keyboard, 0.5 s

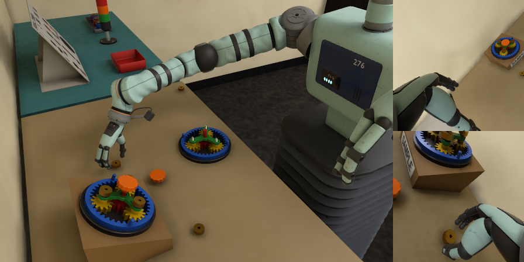R -236 593 660, 0 100 0, -56 0 -83, 43, tips 13 11 104, 18 67 105, 3 67 105. L 213 247 278, 0 100 0, 90 0 44, 81, tips 13 10 103, 18 -89 104, 3 -90 105. Base. Camera 620, 0 60 80, 100 0 0

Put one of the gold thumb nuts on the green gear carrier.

R> d2 f13 s3 x25 thumb 0 11 0 index 0 -9 0 middle 0 -10 0
